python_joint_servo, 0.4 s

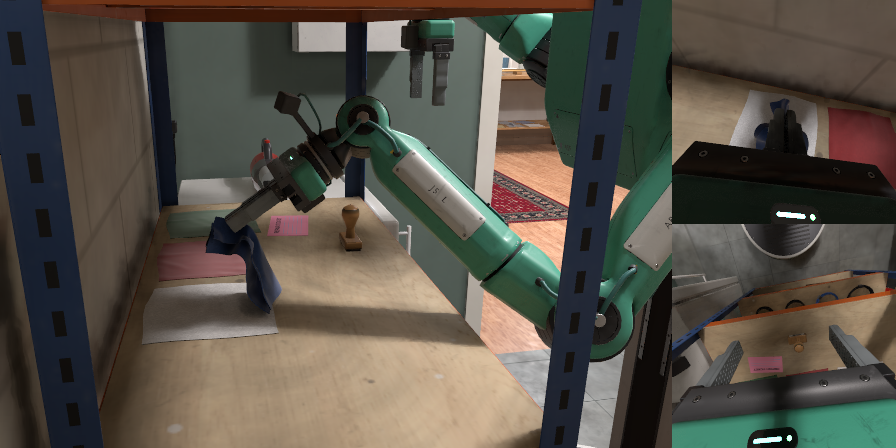R joints 129 29 -106 121 -58 78 -97, 418 -70 261, 0 0 -100, 0 100 0, 110. L joints 39 12 -25 101 0 -81 -151, 756 167 127, 83 4 -56, 5 -100 0, 3. Torso joints 705. Camera 767 940 367, -18 -94 -31, -98 18 0
right.servo_j([2.258, 0.510, -1.857, 2.104, -1.016, 1.356, -1.696])
right.gripper.move(0.110)
left.servo_j([0.681, 0.201, -0.440, 1.761, 0.007, -1.422, -2.637])
left.gripper.move(0.003)
torso.move(0.705)

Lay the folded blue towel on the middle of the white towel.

right.servo_j([2.257, 0.510, -1.858, 2.105, -1.017, 1.355, -1.695])
left.servo_j([0.772, 0.159, -0.428, 1.508, 0.071, -1.370, -2.675])
